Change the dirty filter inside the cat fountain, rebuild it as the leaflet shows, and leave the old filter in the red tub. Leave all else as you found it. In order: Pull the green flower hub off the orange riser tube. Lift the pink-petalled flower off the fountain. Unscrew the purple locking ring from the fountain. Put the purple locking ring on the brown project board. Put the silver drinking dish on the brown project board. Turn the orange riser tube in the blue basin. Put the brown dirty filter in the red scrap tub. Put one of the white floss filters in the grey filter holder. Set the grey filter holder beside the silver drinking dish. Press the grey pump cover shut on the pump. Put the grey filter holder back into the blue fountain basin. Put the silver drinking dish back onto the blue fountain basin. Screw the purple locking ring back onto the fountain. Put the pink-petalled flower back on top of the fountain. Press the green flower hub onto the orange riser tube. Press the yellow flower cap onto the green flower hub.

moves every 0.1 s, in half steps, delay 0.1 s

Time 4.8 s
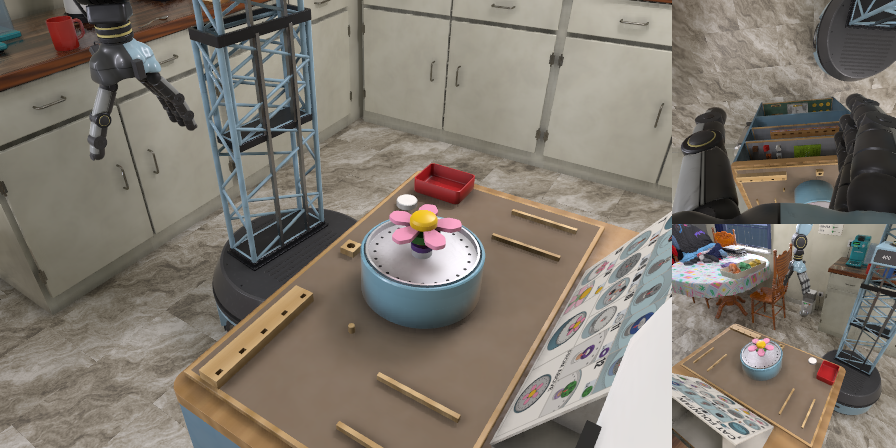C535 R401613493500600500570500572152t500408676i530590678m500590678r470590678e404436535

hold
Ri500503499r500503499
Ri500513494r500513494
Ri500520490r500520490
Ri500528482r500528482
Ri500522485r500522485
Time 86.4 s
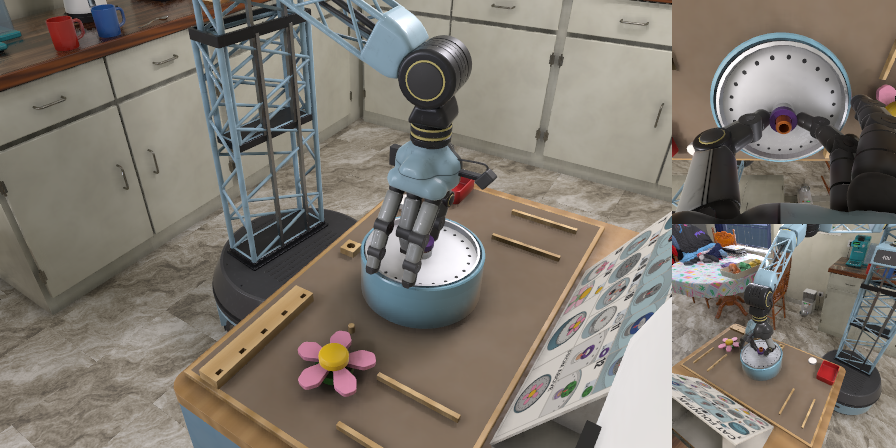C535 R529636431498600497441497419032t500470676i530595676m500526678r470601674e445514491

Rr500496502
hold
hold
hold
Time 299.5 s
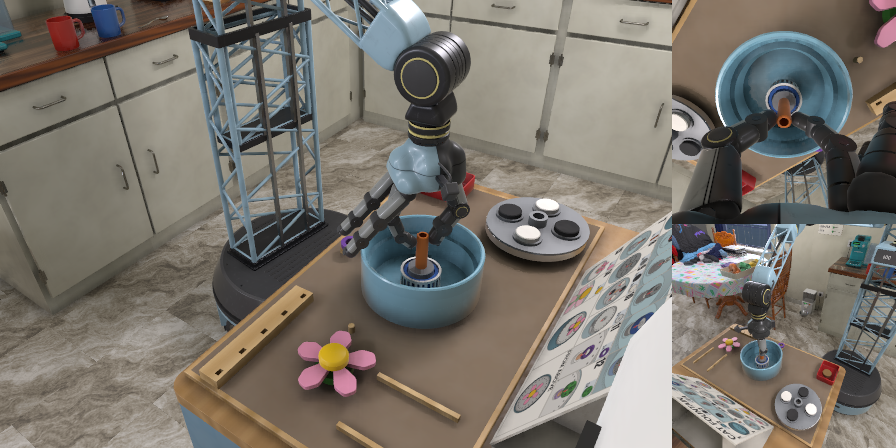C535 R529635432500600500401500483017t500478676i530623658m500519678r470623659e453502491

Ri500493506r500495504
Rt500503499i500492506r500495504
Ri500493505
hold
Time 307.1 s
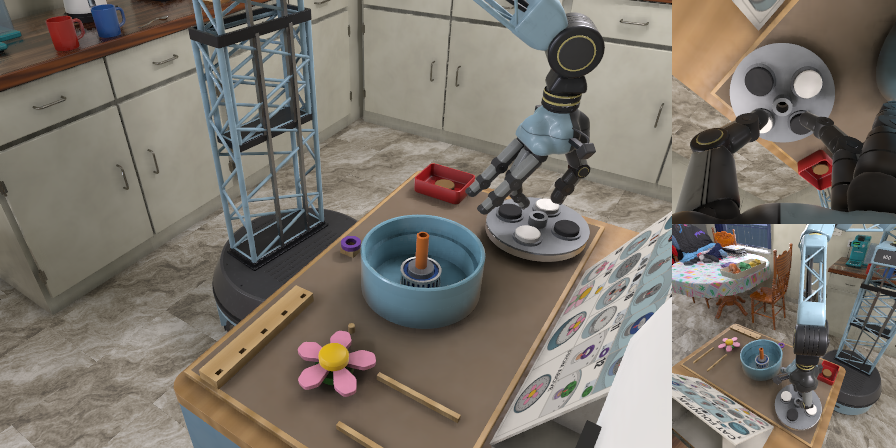C535 R589642467500600500402500482042t500466676i530623658m500532679r470622659e497507494

R500528502
R500518502
hold
hold
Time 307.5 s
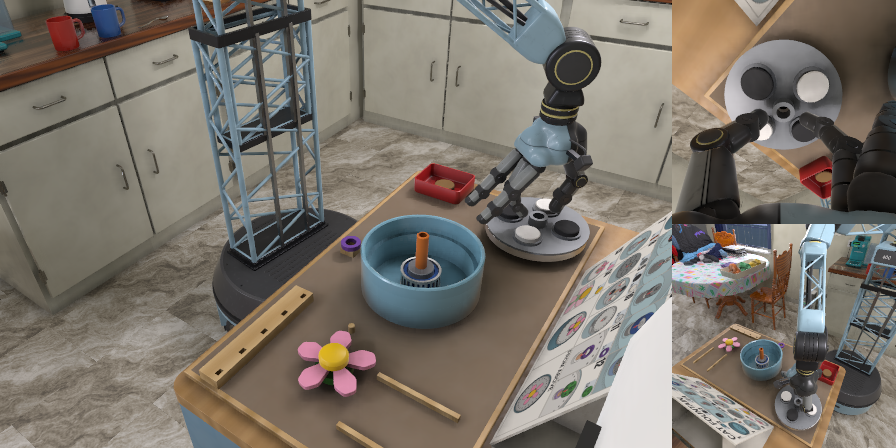C535 R589646467500600500402500482042t500466676i530623658m500532679r470622659e498510494

hold
hold
R500502500
R500504500
R500508500
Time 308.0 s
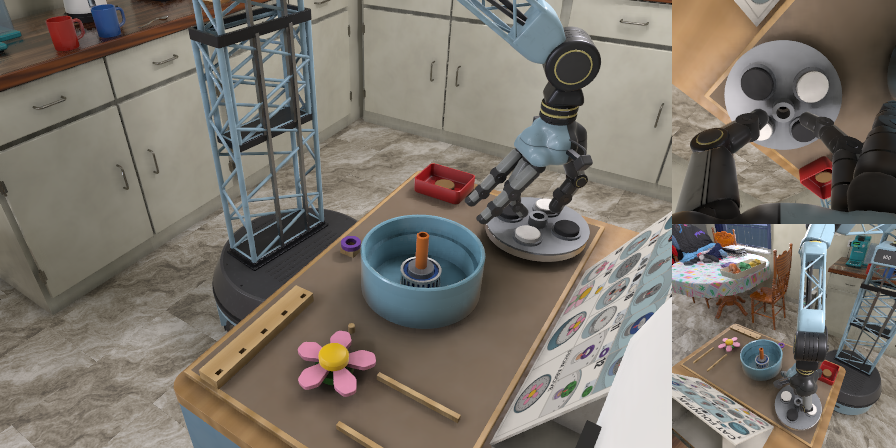C535 R589646467500600500402500482042t500466676i530623658m500532679r470622659e498510494

R500510500
R500512500
R500512500
R500510500
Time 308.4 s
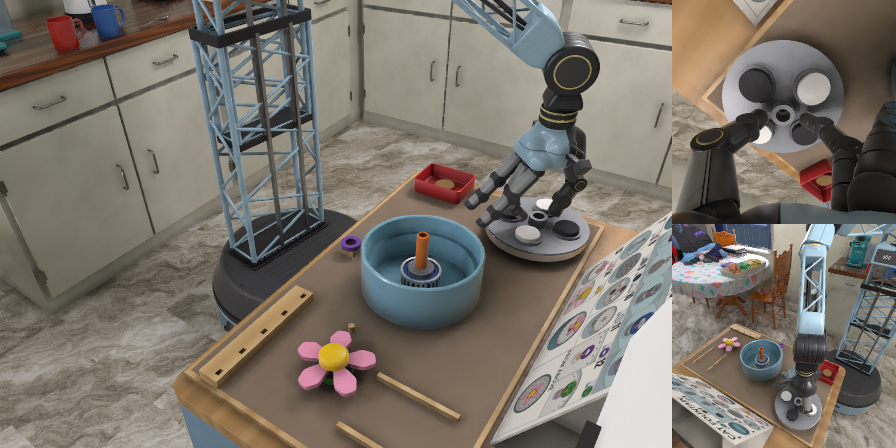C535 R589648467500600500402500482042t500466676i530623658m500532679r470622659e499512495

R500508500
R500508500
R502506500
R502504500
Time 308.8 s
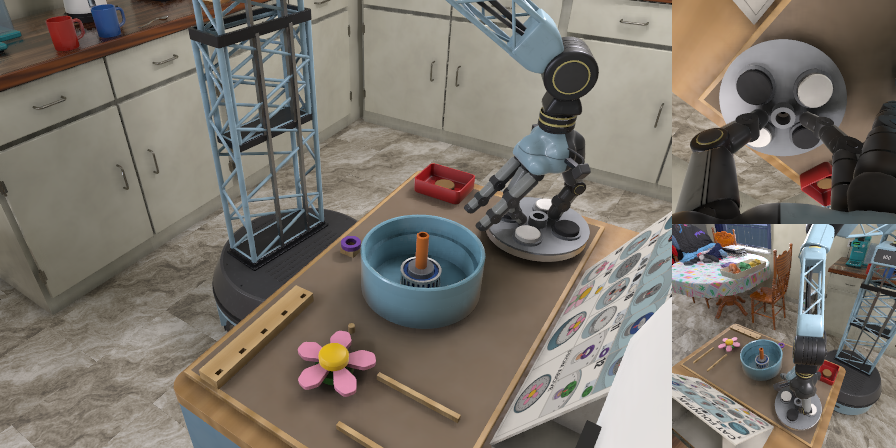C535 R589650467500600500402500482042t500466676i530623658m500532679r470622659e499513495

hold
R500502500
hold
R500500500
hold
Rm500500499
hold
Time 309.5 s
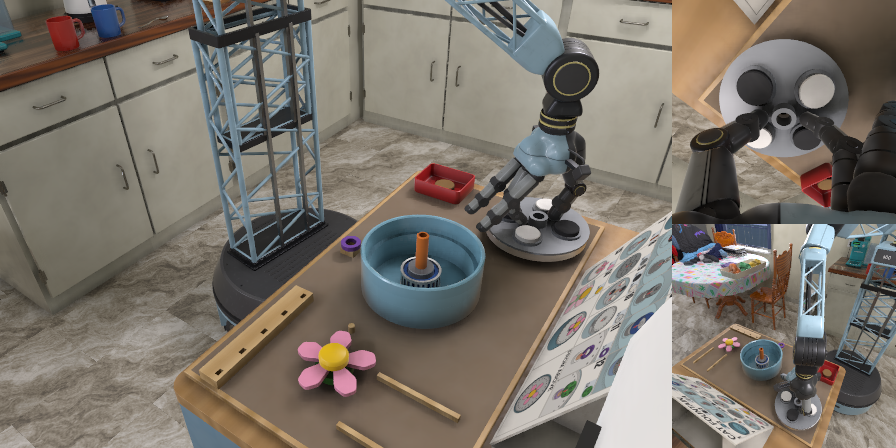C535 R589650467500600500402500482042t500466676i530623658m500532678r470622660e499513495

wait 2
Rt500501500r500502498
Rt500504500m500497501
Rt500506500m500494501
Rm500496501r500503497
Rt500506500m500495500
Rt500502499m500497499
Rt500503499i500499501m500495498r500501499
Ri500496503r500499501
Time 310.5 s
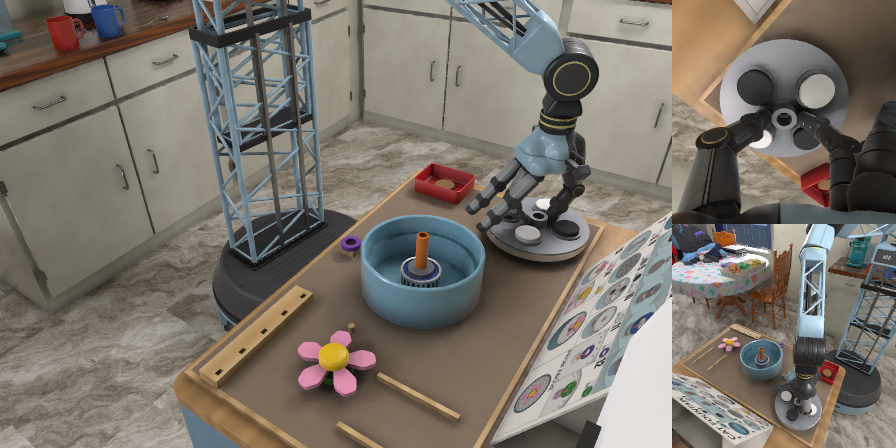C535 R589650467500600500402500482031t500472676i530623658m500526678r470620661e499513495

Rt500504499i500495504m500494499r500498502
Ri500495504m500495499r500498501
Ri500494505r500498501
Ri500494505r500498501
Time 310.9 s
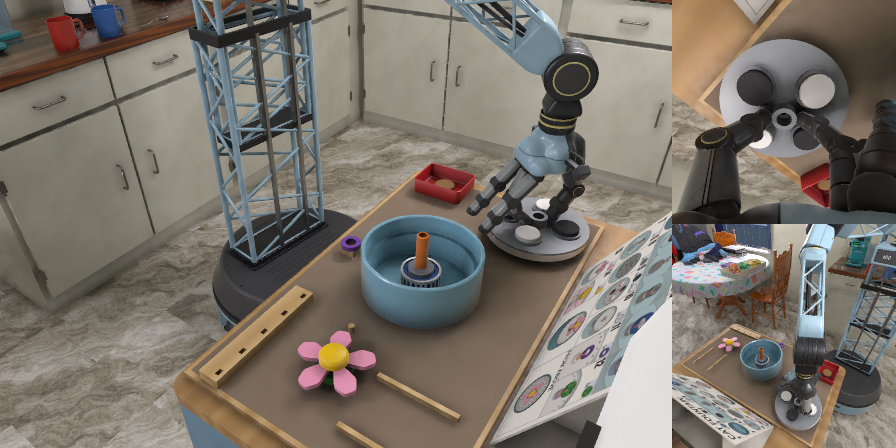C535 R589650467500600500402500482030t500472676i530617663m500526678r470617664e499513495

Ri500496503r500495504
Ri500501499r500493505
hold
Rr500498501
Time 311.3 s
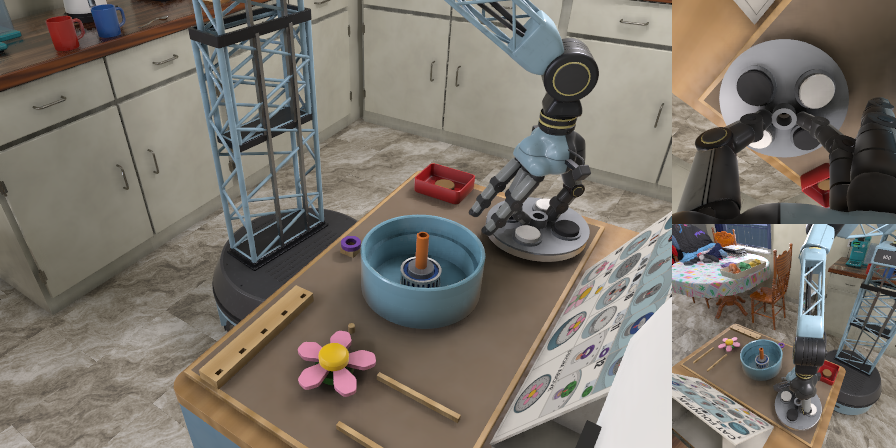C535 R589650467500600500402500482030t500472676i530612667m500526678r470610668e499513495

Rr500499501
R500498500
R500494500
R498492500i500504497r500500499
R498488502
R500486502
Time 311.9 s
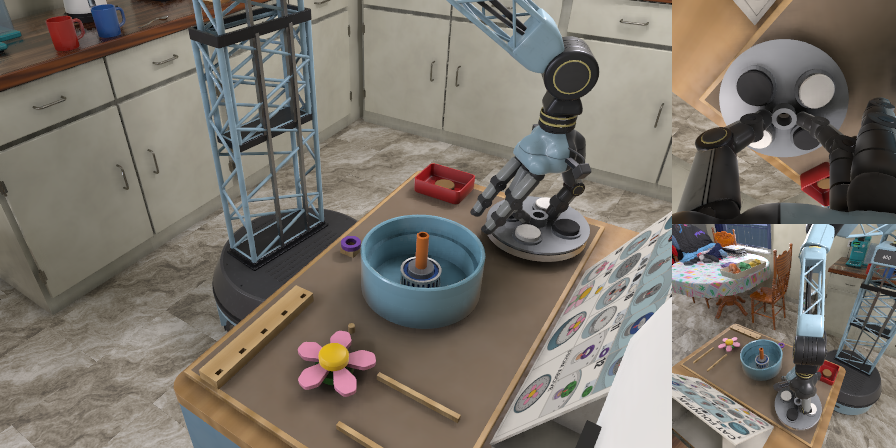C535 R589649467500600500402500482030t500472676i530613666m500526678r470609668e499512495

R502482500r500500501
R500478500
R500482500
R500490500r500502498
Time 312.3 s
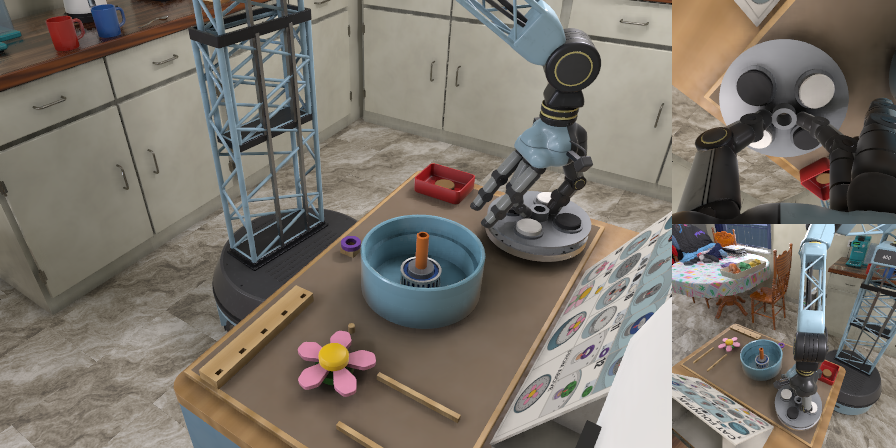C535 R589645467500600500402500482030t500472676i530615666m500526678r470610669e498509494

Rr500506496
R500498500r500505496
Rr500500499
hold
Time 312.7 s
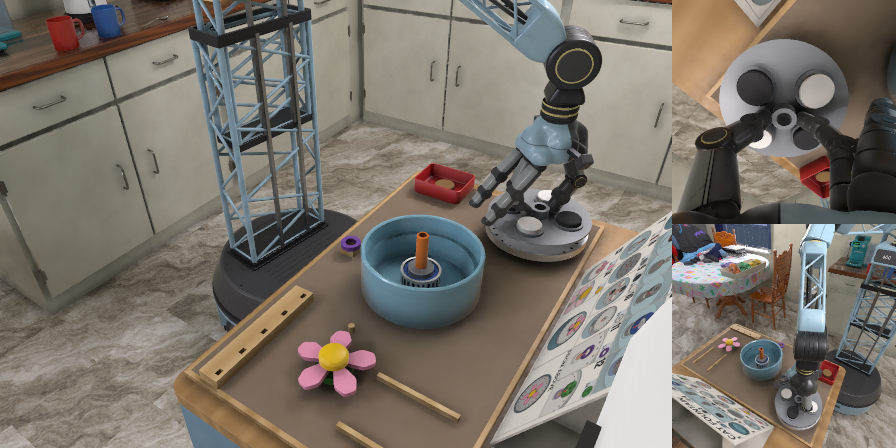C535 R589645467500600500402500482030t500472676i530615666m500526678r470614666e498509494

R500498500r500496502
R496490497
R494482497
R491474494
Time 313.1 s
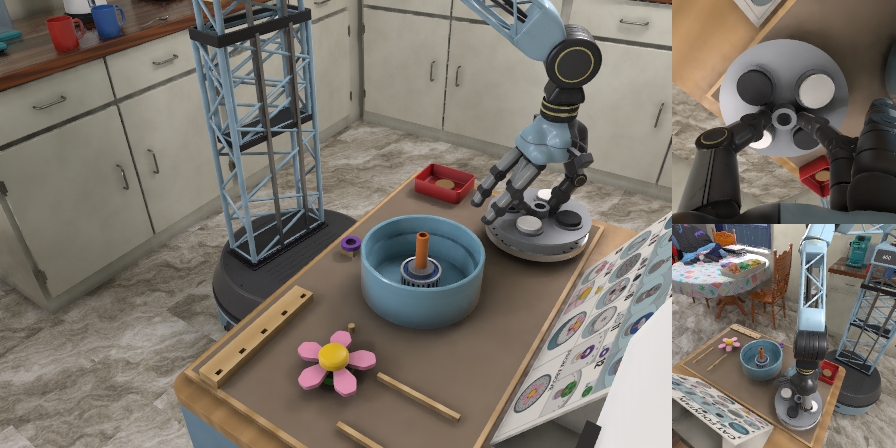C535 R588644466500600500402500482030t500472676i530615666m500526678r470610667e497508494

R490474496
R489472494
R487472492502502500500
R486470489
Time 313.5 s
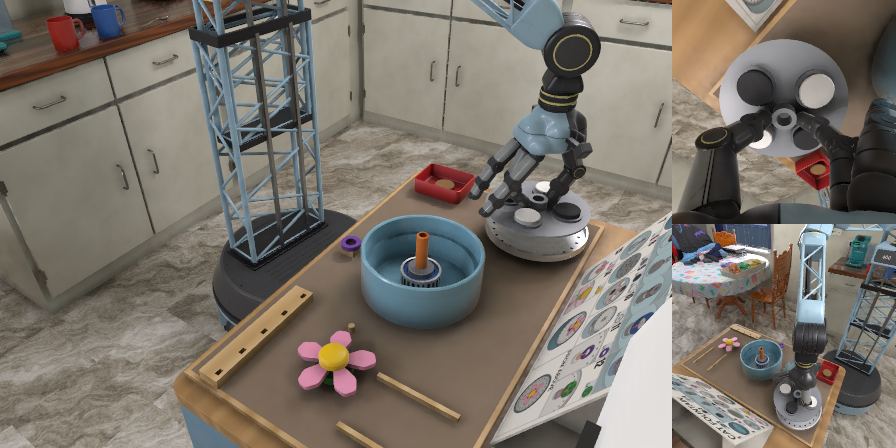C535 R586638465500600500401500483030t500472676i530615666m500526678r470610667e495504494

R486472489
R484472489
R480474488
R474474485
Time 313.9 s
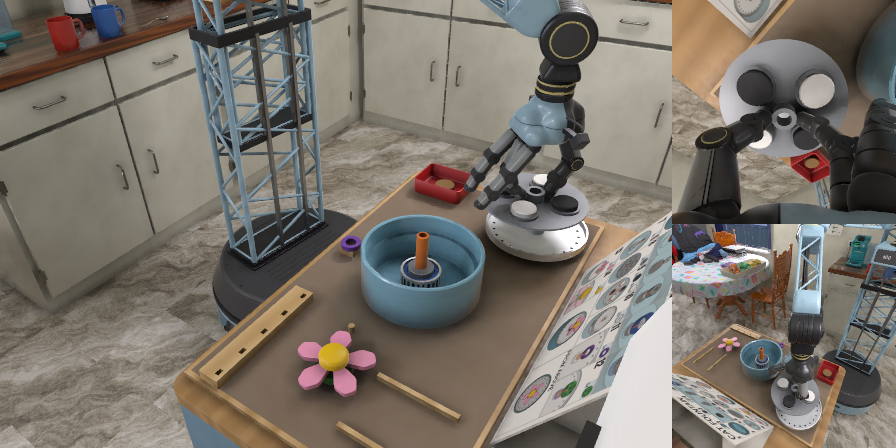C535 R583633463500600500401500483030t500472676i530615666m500526678r470610667e491500493

R472476485
R471476483
R467476480
R465476480
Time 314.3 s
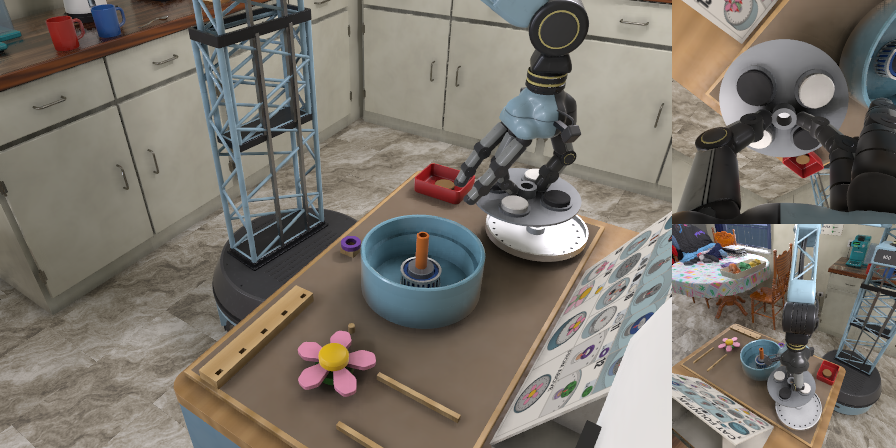C535 R577628459500600500401500483030t500472676i530615666m500526678r470610667e485496492

R463478479
R461482479
R459484479
R457486478
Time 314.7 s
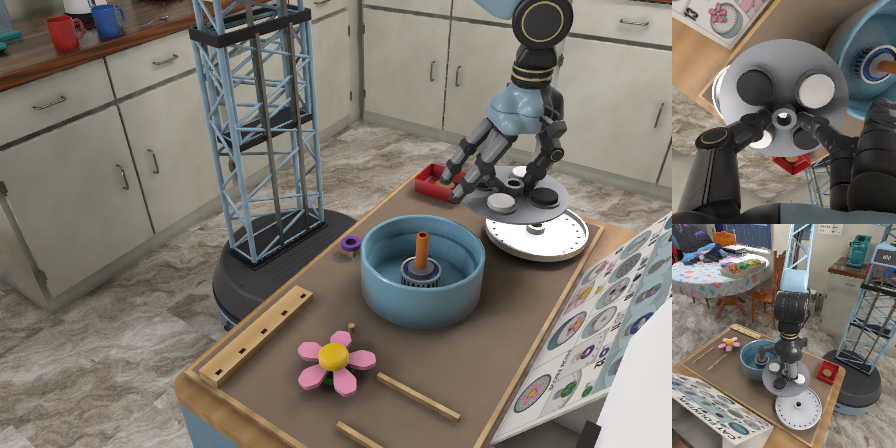C535 R569624455500600500401500483030t500472676i530615666m500526678r470610667e478493492

R459490477
R461494477
R461496477
R459496479
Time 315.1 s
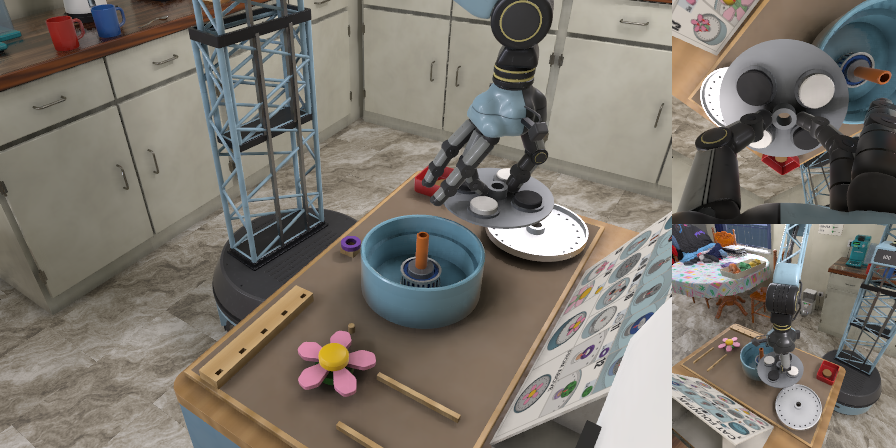C535 R561623450500600501401500483030t500472676i530615666m500526678r470610667e472492491

R457496478
R459498479
R459498477
R459498477
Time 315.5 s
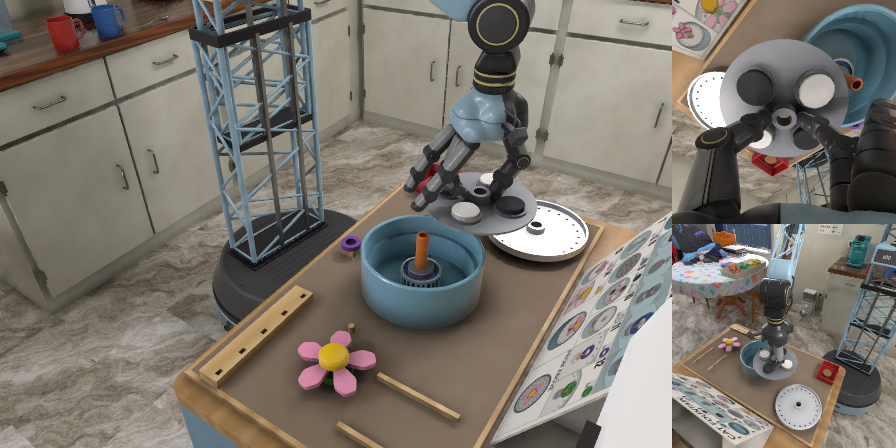C535 R552623445500600501401500483030t500472676i530615666m500526678r470610667e465492491

R459496479
R459496479
R463496479
R463498479
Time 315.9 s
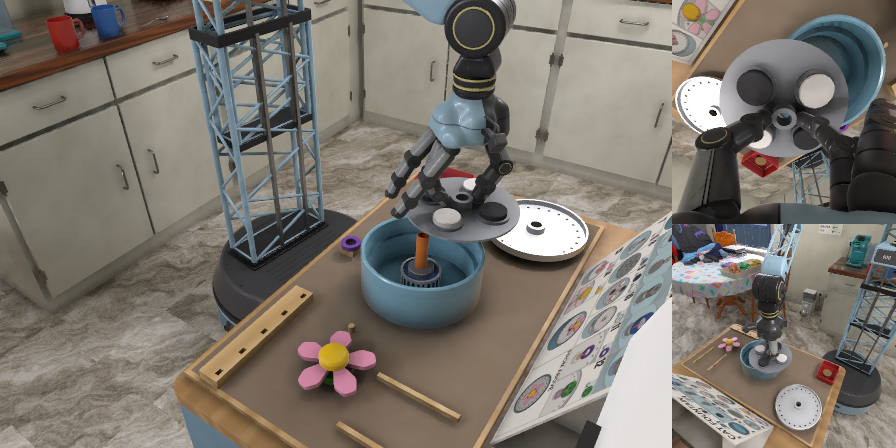C535 R544622441500600501401500483030t500472676i530615666m500526678r470610667e460492491

R465498480
R465498480
R467498482
R467500482
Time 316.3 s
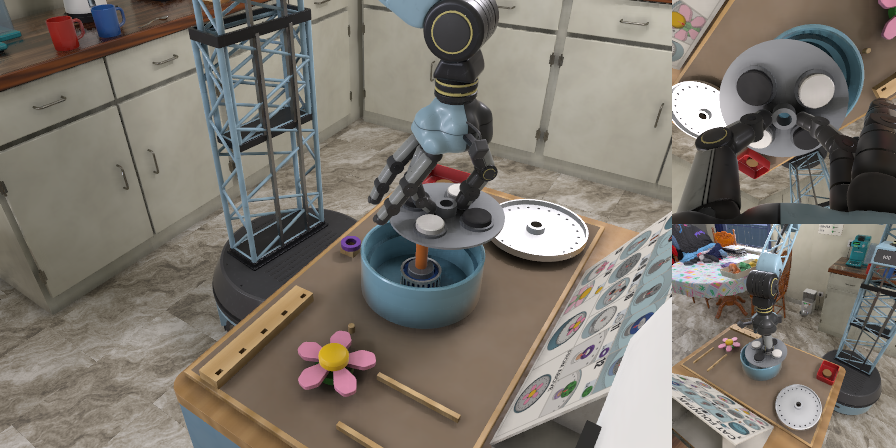C535 R537622437500600501401500483030t500472676i530615666m500526678r470610667e455492492

R467502482
R469506482
R470510485
R480514488
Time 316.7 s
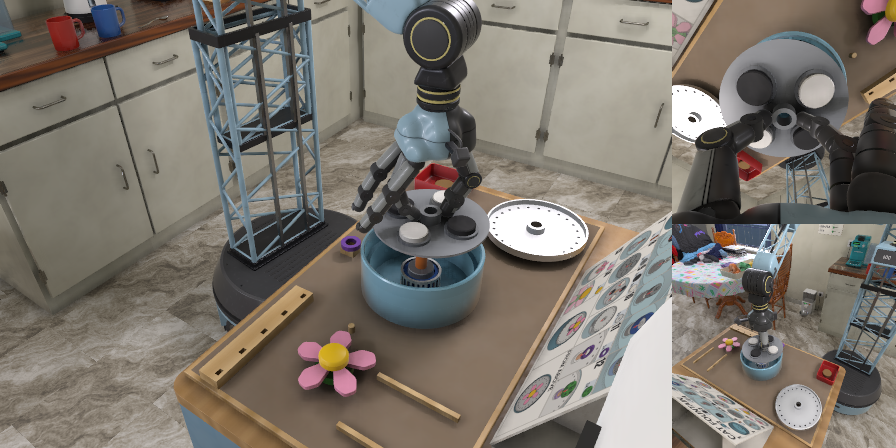C535 R530624433500600501401500483030t500472676i530615666m500526678r470610667e451494492

R489514494498500500500
R496516497
R498516500
R500512500
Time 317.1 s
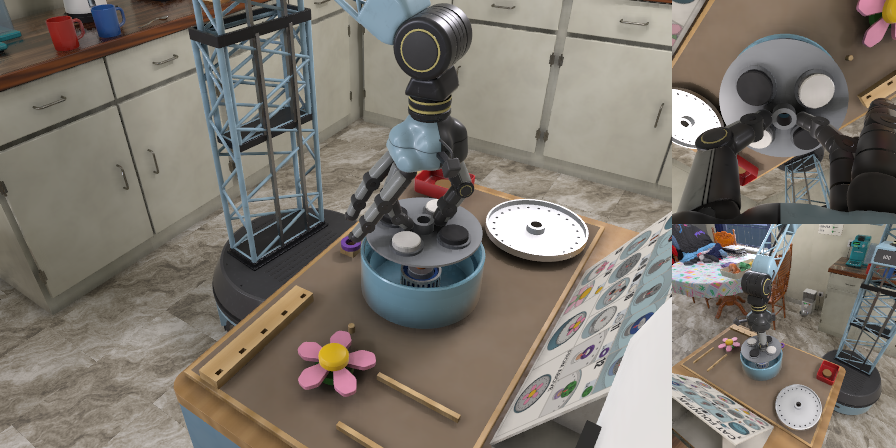C535 R529627432500600500401500483030t500472676i530615666m500526678r470610667e451496491

hold
hold
hold
hold
hold
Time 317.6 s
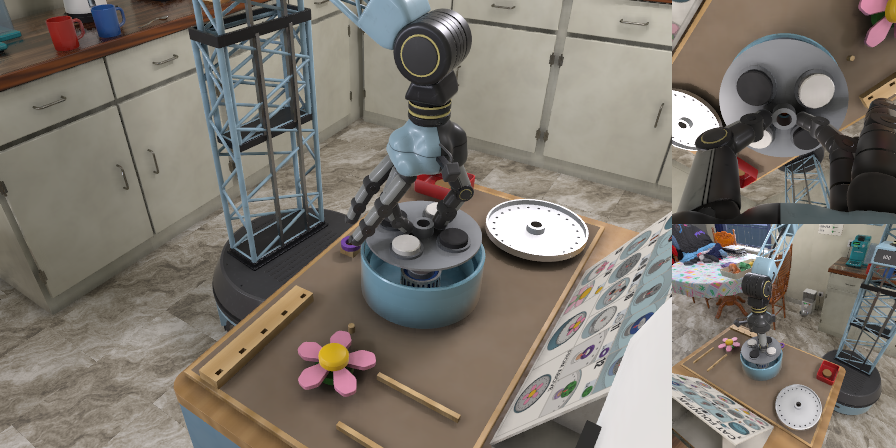C535 R529628432500600500401500483030t500472676i530615666m500526678r470610667e451496491

hold
R498498498
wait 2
R500500500
hold
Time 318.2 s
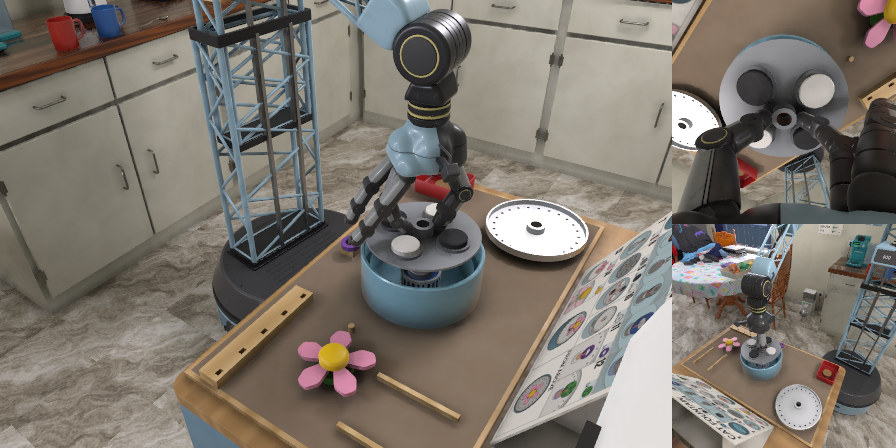C535 R529628432500600500401500483030t500472676i530615666m500526678r470610667e451497491

R500502500
hold
R500502502
hold
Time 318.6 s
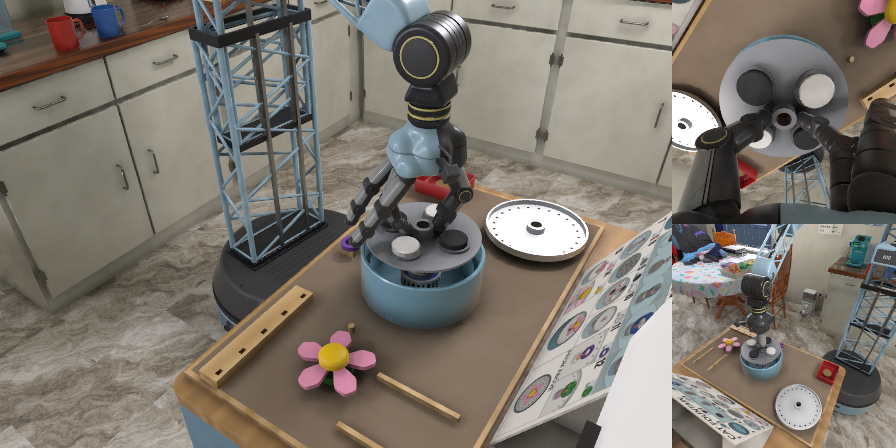C535 R529628432500600500401500483030t500472676i530615666m500526678r470610667e451497491

R500502500
hold
R500502500
hold
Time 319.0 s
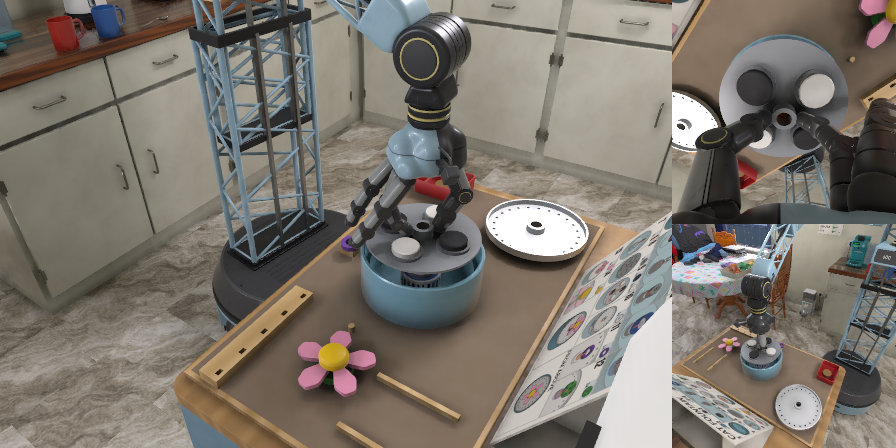C535 R529629432500600500401500483030t500472676i530615666m500526678r470610667e451497491

R500502500
hold
R500502500
hold
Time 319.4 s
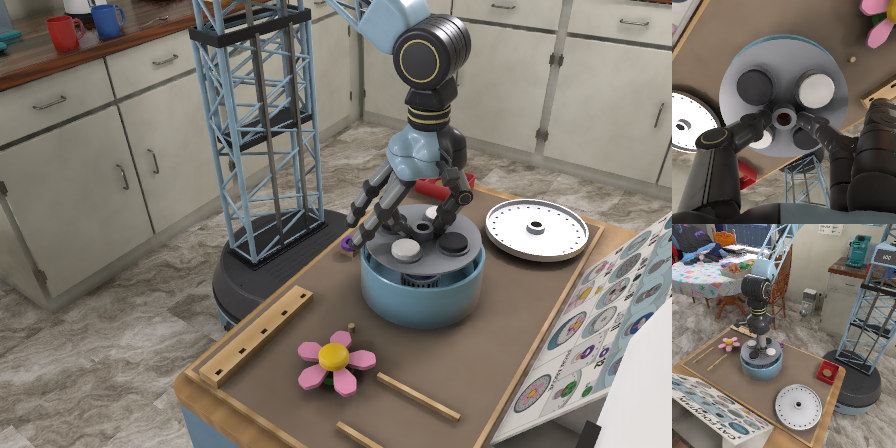C535 R529629432500600500401500483030t500472676i530615666m500526678r470610667e451498491

R500502502
hold
hold
hold
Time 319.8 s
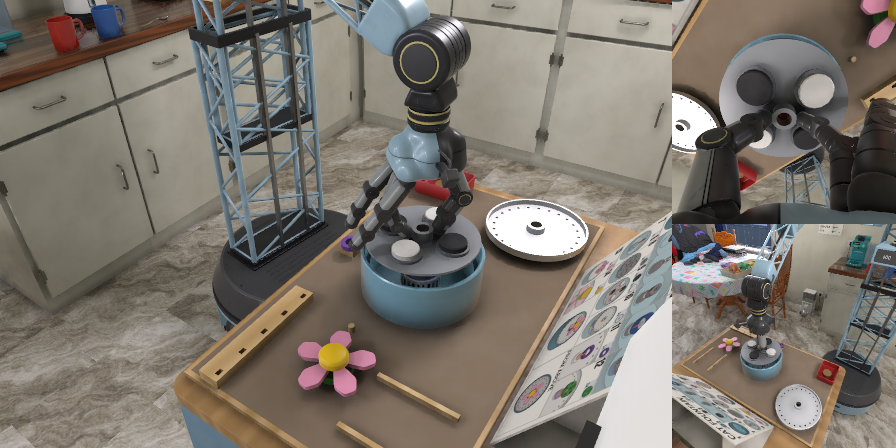C535 R529630432500600500401500483030t500472676i530615666m500526678r470610667e451498491

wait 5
R500500500
R500502500
R500506500
R500508500
R500510500
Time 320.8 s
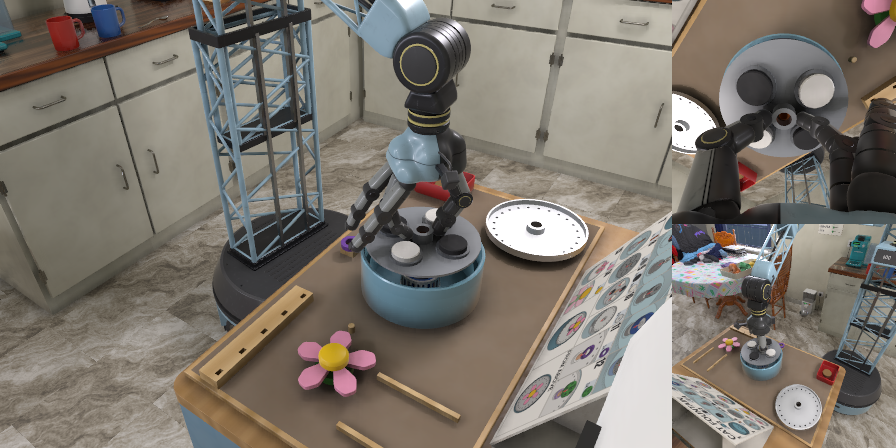C535 R529631432500600500401500483030t500472676i530615666m500526678r470610667e452499491

R500510500
R500512502
R500512502
R500512500
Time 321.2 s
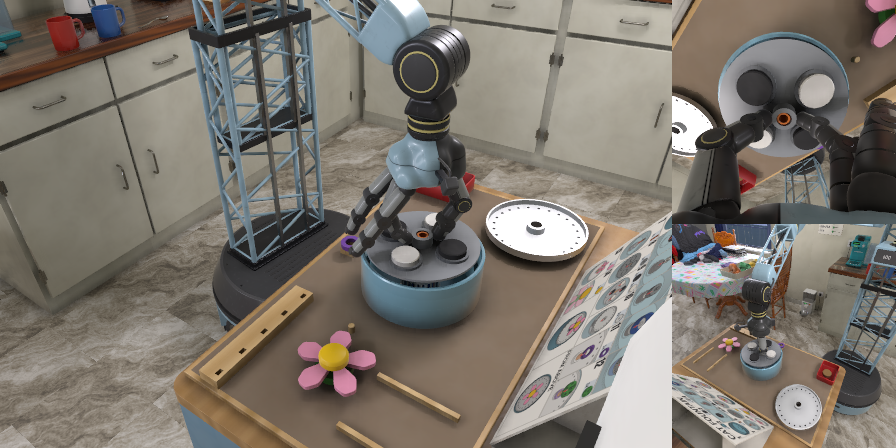C535 R529634432500600500401500483030t500472676i530615666m500526678r470610667e452501491

R500510500
R500510500
R500510500
R500510500
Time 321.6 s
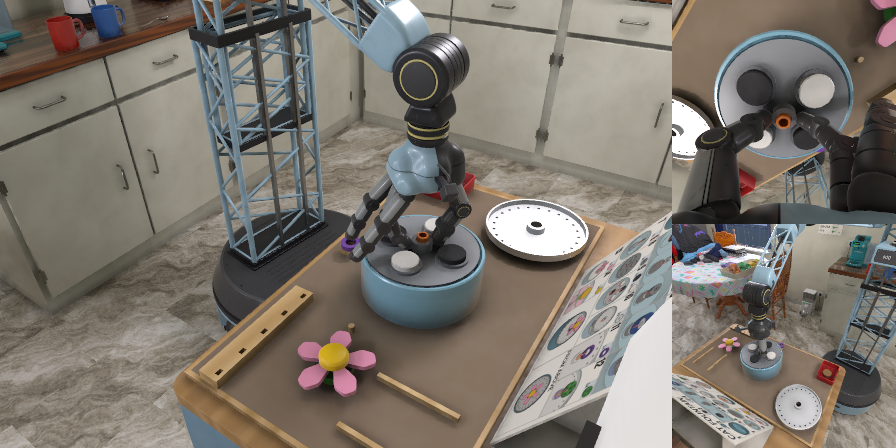C535 R529636432500600500401500483030t500472676i530615666m500526678r470610667e453502491

R500510500
R500510500
R500512502
R500512502
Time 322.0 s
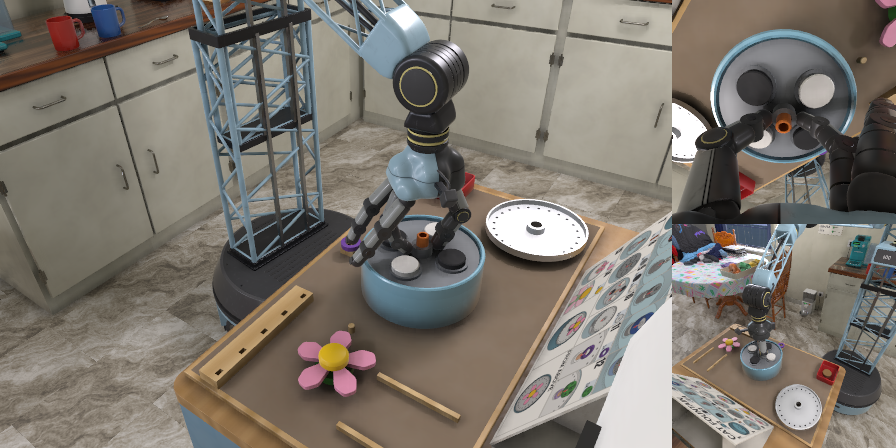C535 R529638432500600500401500483030t500472676i530615666m500526678r470610667e453504491

R500512500
R500510500
R500508500
R500506500
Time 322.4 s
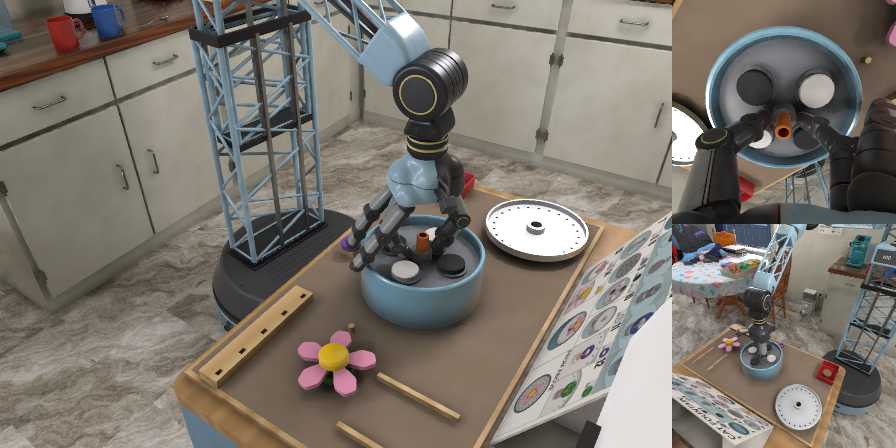C535 R529641432500600500401500483030t500472676i530615666m500526678r470610667e454506490

R500506500
R500506500
R500504500
hold
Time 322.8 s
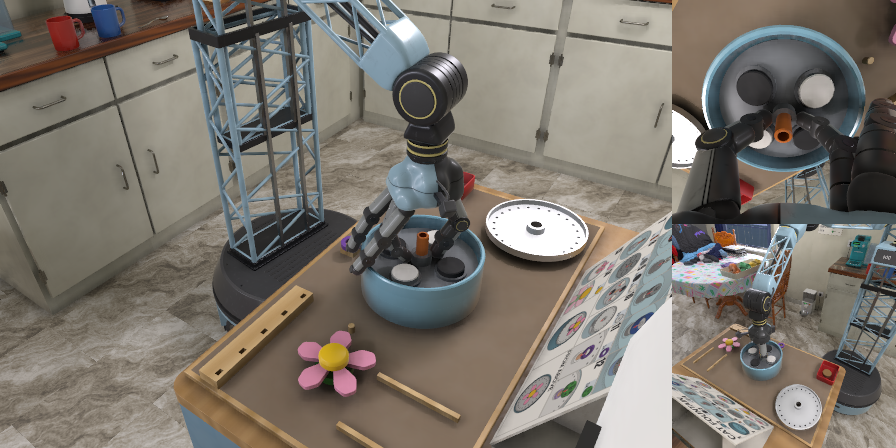C535 R529642432500600500401500483030t500472676i530615666m500526678r470610667e454507490

R500502502
hold
R500502500
R500500500
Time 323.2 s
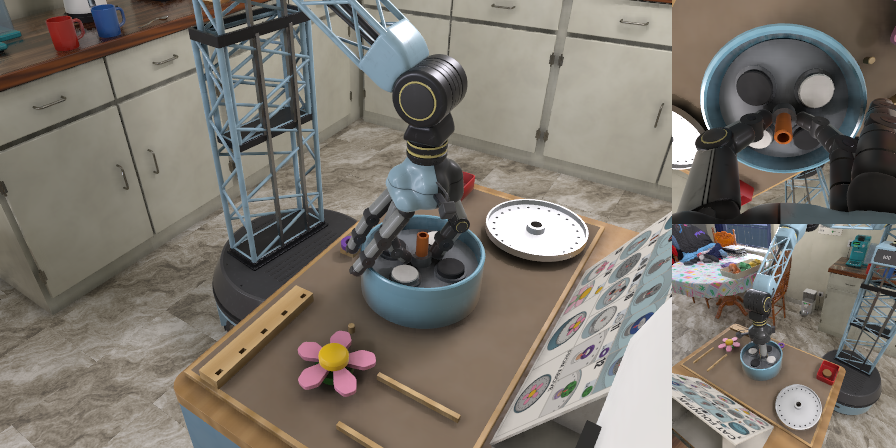C535 R529643432500600500401500483030t500472676i530615666m500526678r470610667e454507490

R500502500
hold
R500502502
R500502502
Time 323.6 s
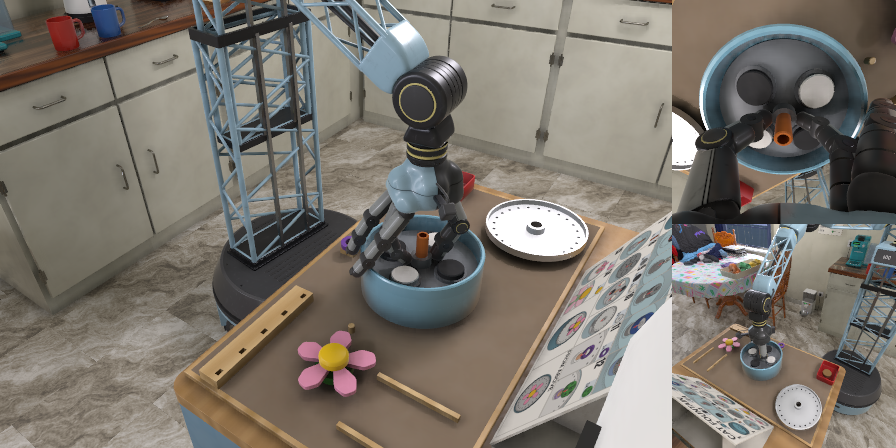C535 R529643432500600500401500483030t500472676i530615666m500526678r470610667e454507490

R500502500
R500502500
R500498500
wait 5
R500500500t500502499i500501499m500497499
Rt500501500i500501500m500499500
Rt500499500m500501500
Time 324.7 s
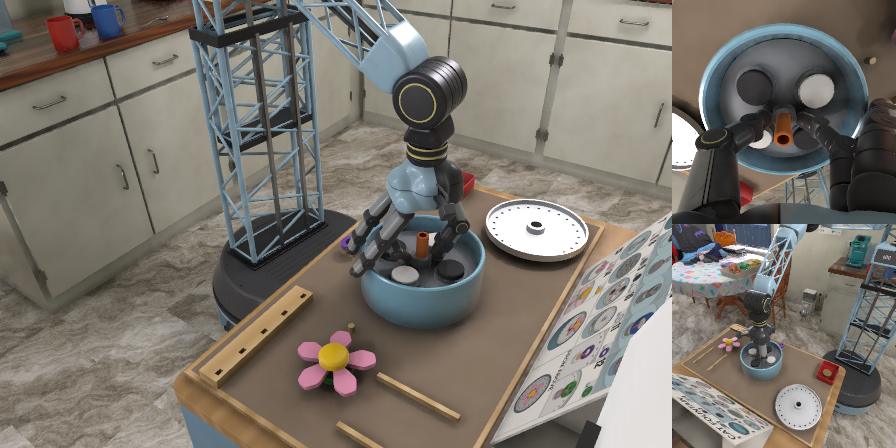C535 R529643432500600500401500483031t500472676i530614666m500526678r470610667e454508490

Ri500501499
Rt500499500m500501500
Rt500498500m500502500
Rt500495500i500499501m500504500
hold
Rt500497500i500503497r500505497
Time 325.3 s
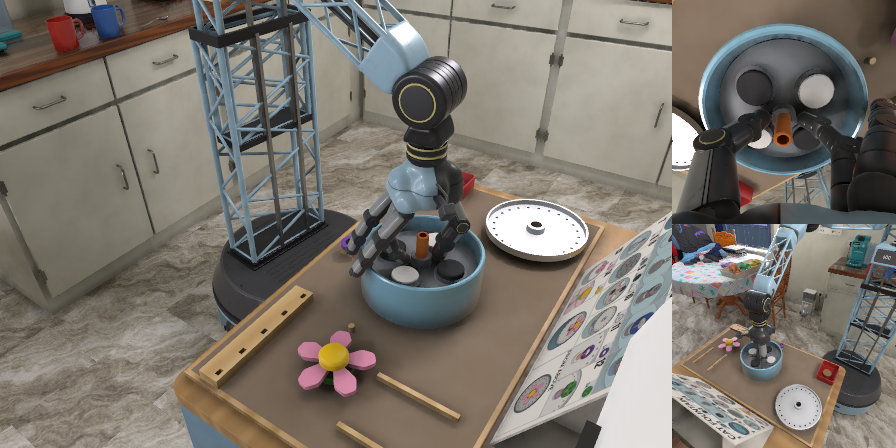C535 R529643432500600500401500483039t500468676i530615666m500530678r470610667e454508490

Ri500505496r500507495
Ri500508494r500510493
Ri500507494r500509493
Ri500504496r500507495
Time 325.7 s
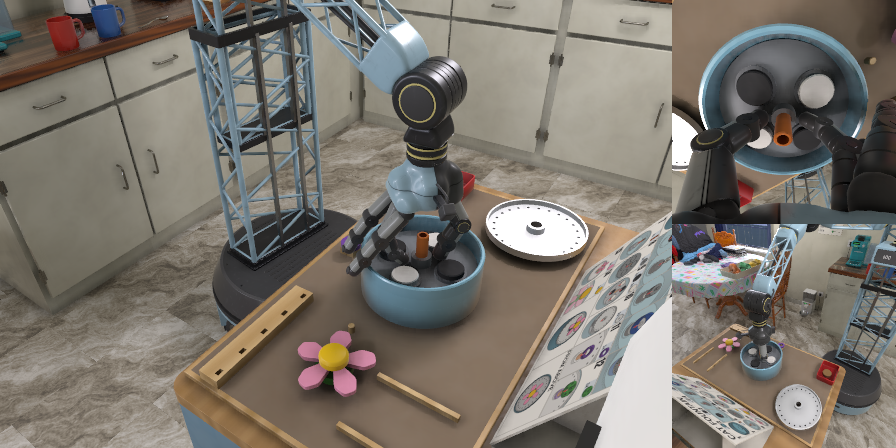C535 R529643432500600500401500483041t500467676i530621660m500531678r470620661e454508490

Ri500503497
Ri500505496
R500494500
R500484502
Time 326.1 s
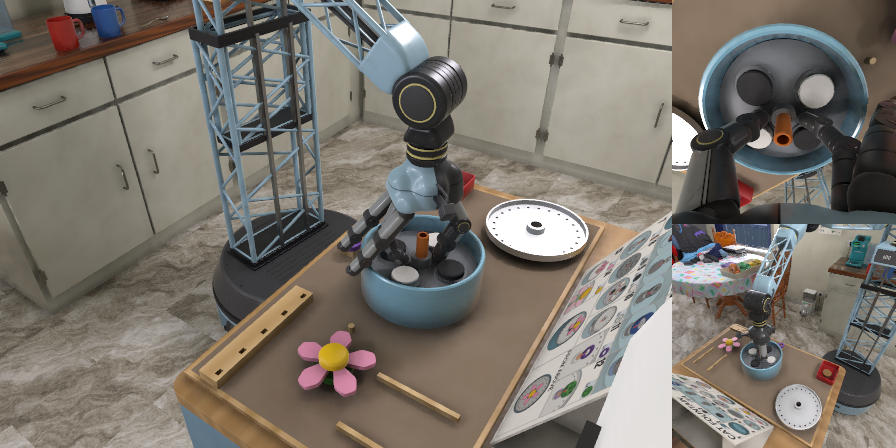C535 R529643432500600500401500483041t500467676i530623659m500531678r470624658e454507490

R500474502r500501499
R500468500
R500462498
R500458500
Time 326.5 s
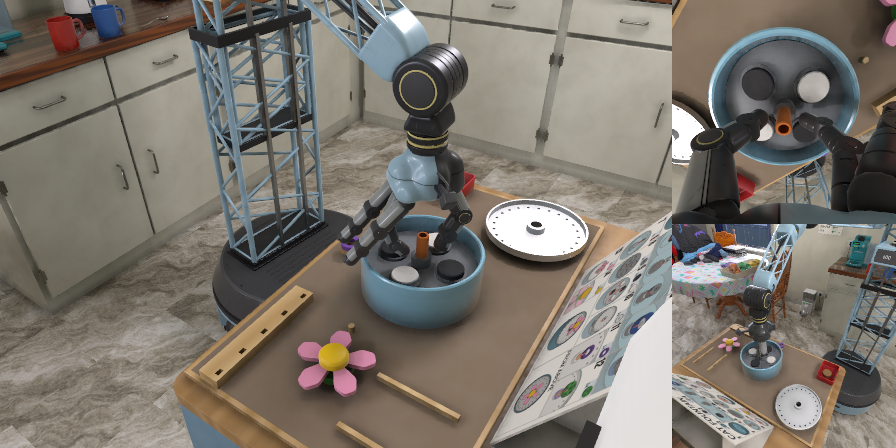C535 R529637432500600500401500483041t500467676i530625657m500531678r470623658e453503491

R502456502m500501500r500502498
R504456503
R511462506
R520470512
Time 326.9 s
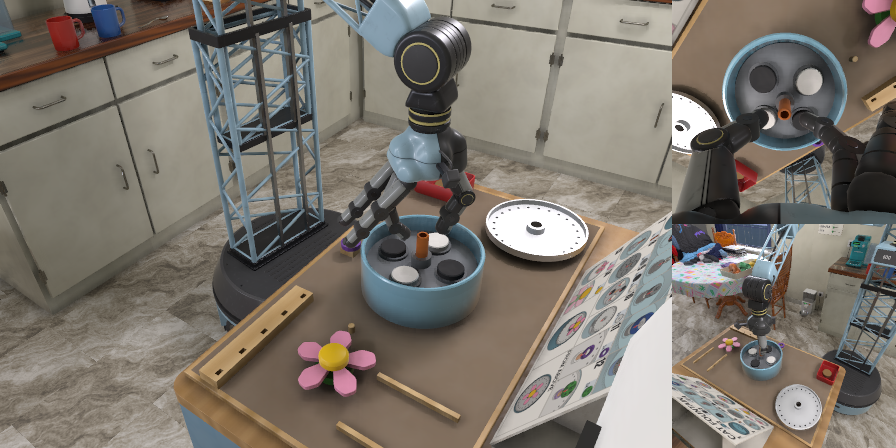C535 R530629432500600500401500483042t500467676i530625657m500531678r470623659e452497491

R531476518t500499500
R543482524
R550488529
R554492530
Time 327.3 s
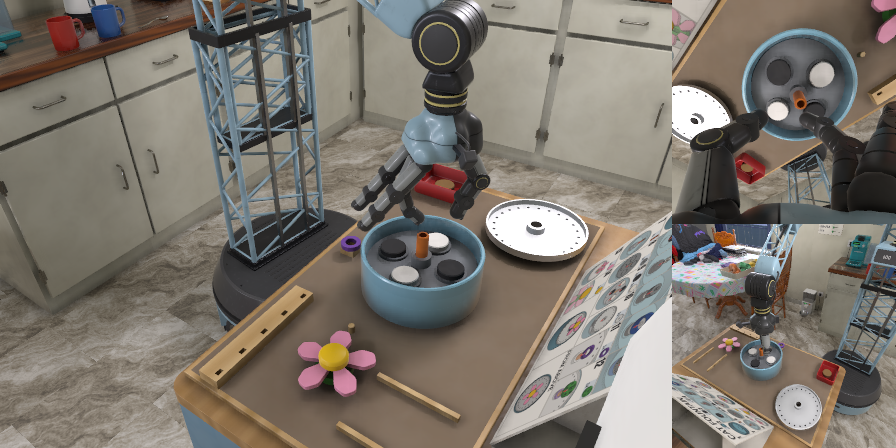C535 R538625437500600500401500483042t500466676i530625657m500532678r470623659e456494491

R553496532
R552502529
R553506532
R553508532
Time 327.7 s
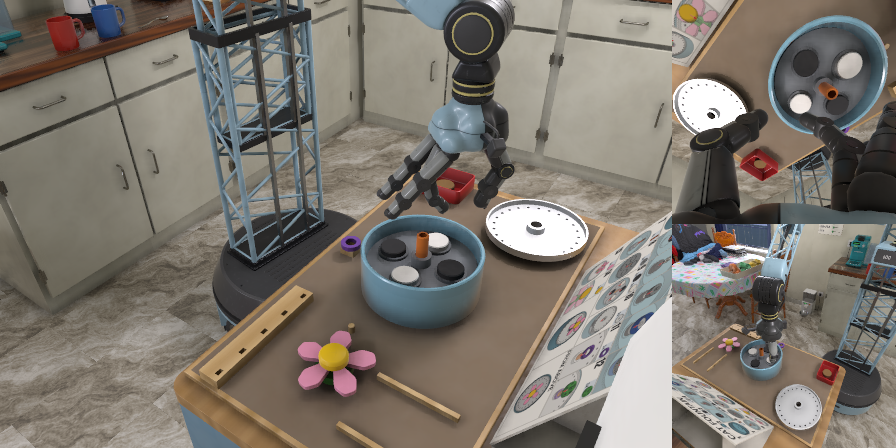C535 R548625443500600500401500483043t500466676i530625657m500532678r470623659e463493491

R555508532
R553510532
R553512532
R554514530
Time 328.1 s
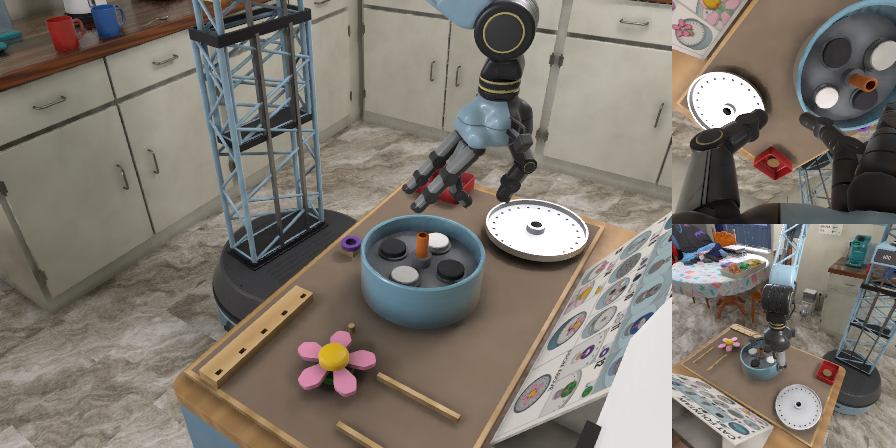C535 R559627449500600500401500483043t500466676i530625657m500532678r470623659e472494491

R554514530
R552516529
R550518529
R548518527
